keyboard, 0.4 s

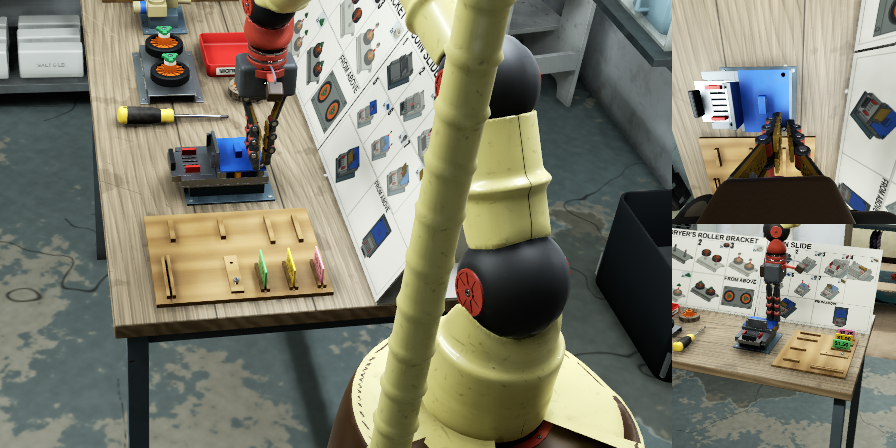R -27 1031 1566, 0 100 0, 97 0 25, 7. Base. Camera 1113, 6 60 80, 100 -10 0

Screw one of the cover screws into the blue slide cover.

> d1 e16 x2
